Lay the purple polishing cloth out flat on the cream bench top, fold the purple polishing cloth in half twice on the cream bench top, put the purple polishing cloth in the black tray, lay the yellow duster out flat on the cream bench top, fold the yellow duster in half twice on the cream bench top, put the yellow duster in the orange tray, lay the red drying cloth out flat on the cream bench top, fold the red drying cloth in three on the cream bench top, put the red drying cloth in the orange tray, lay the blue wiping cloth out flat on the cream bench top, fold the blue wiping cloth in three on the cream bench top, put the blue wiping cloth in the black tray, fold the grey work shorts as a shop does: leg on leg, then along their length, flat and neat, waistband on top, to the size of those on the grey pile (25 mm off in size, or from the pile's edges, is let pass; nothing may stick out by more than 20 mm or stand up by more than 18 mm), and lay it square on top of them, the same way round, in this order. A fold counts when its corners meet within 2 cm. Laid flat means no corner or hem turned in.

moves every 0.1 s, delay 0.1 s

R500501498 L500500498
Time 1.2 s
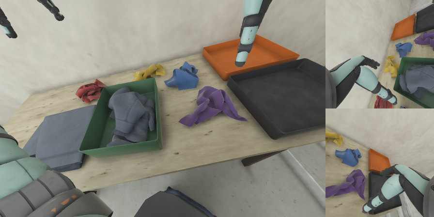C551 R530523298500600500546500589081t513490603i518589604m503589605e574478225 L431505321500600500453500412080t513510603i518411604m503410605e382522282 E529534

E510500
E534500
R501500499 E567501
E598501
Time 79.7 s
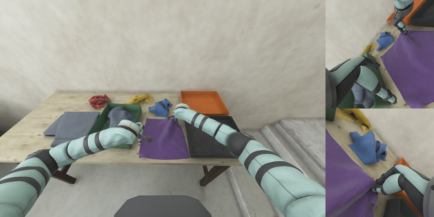C544 R522648374500600499499501600000t513531606i519539605m503539605e571591296 L471626329499600500501500400080t512510604i518412605m504411606e401595281 E500540

R500502500 L501522523
R500502500 L503521522
R500503500 L503519516500501500500
R500503500 L502518510
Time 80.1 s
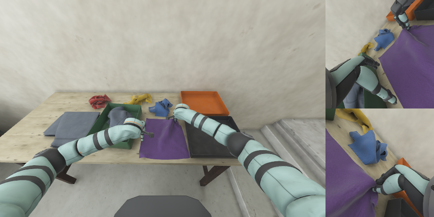C544 R522649375500600500499500600000t513531606i519539605m503539605e571592296 L472636340500600500501500400080t512510603i518411604m504411606e405596282 E500540

R499502500 L501516505
R499502500 L499515502
R500503499 L500515502
R500503500 L501515502
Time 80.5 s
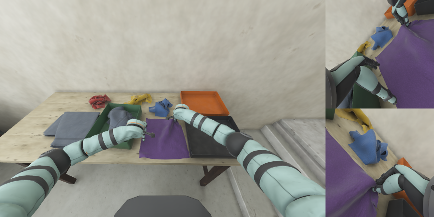C544 R522649375500600500499501600000t513531606i519539605m503539605e570592296 L472643343499600500500500400080t512510603i518411604m504411606e407598282 E500540

R499503500 L501515501
R499502500 L501515501e502501500
R500502500 L500513501
L499509500
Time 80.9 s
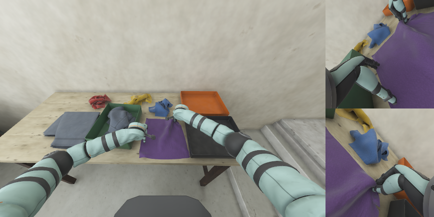C544 R521651375500600499499501600000t513531606i519539605m503539605e569592296 L472649344499600500500500400080t512510603i518411604m504411606e408599282 E500540

L500505499
hold
hold
hold
hold
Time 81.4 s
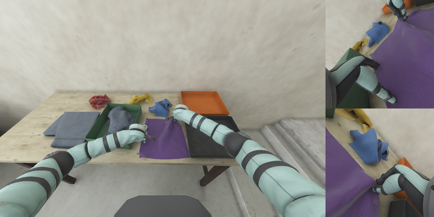C544 R521651376500600500499500600000t513531606i519539605m503539605e568592296 L472652344499600500500500400080t512510603i518411604m504411606e409600281 E500540

L500500499
L500499499
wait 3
L500501499
hold
L500502499
hold
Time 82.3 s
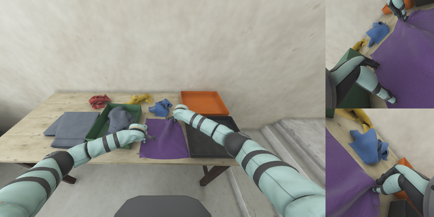C544 R521651376500600500499500600000t513531606i519539605m503539605e568592296 L472651344499600500500500400080t512510603i518411604m504411606e409600281 E500540

L500502499
hold
hold
L501501499
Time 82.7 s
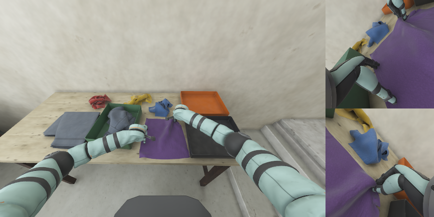C544 R521651376500600500499500600000t513531606i519539605m503539605e568592296 L472652344500600500500500400080t512510603i518411604m504411606e409600281 E500540

hold
hold
hold
L498501500
L497502500
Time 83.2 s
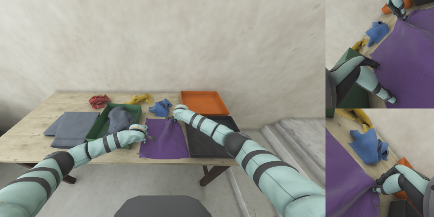C544 R521651376500600500499500600000t513531606i519539605m503539605e568592296 L472652344500600500500500400080t512510603i518411604m504411606e409600281 E500540

L495502499
L494502499
L494502499
L494501499m499500500
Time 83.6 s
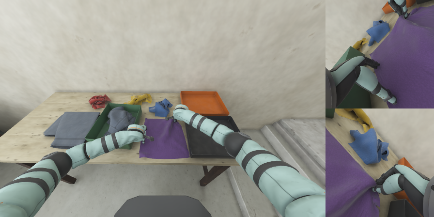C544 R521651376500600500499500600000t513531606i519539605m503539605e568592296 L470653344499600500500500400080t512510603i518411604m504410605e407600281 E500540

R500501500 L493502499
L493502499500499499500
L493501499
L494501499
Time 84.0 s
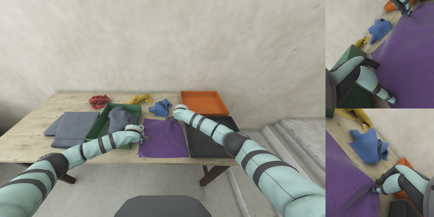C544 R521651376500600499499501600000t513531606i519539605m503539605e568592296 L467653344500600501501501400080t512510603i518411604m504410605e405599279 E500540

L495502499
L496502499
hold
Lm499502500
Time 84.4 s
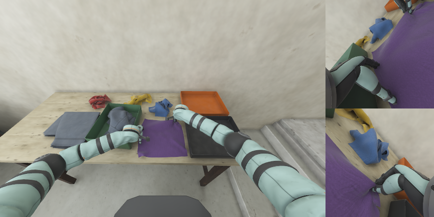C544 R521651376500600500499500600000t513531606i519539605m503539605e568592296 L465653344500600501501501400080t512510603i518411604m504409605e404599279 E500540

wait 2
Rt501513495i498494497m501498498 Lm499502501
Rt500501498i499506501m500509500
Rt500489499i499519501m500516500 Lm499503501
Rt500485499i500521501m500519500
Rt500486500i499519499m501516500 Lm499503501
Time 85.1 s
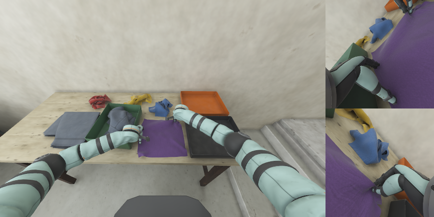C544 R521651376500600500499500600004t513529605i519545606m503546605e568592296 L465653344500600501501501400080t512510603i518411604m504410605e403599279 E500540

Rm501510500
Rt500497500i499505500
Ri500501500
hold
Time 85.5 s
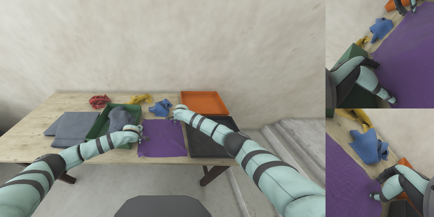C544 R521651376500600500499500600035t513515605i518563605m504563605e568592296 L465653344500600501501501400080t512510603i518411604m503410605e403599279 E500540

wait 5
R500498499
R500495500
R500493500
R500491500
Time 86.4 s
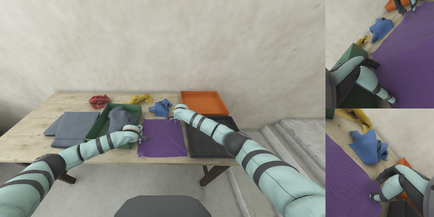C544 R521650376500600500499500600035t513515605i518563605m504563605e569591297 L465653344500600501501501400080t512510603i518411604m503410605e403599278 E500540

R500490500
R501489499
R504488493
R508488487 Lm500503500
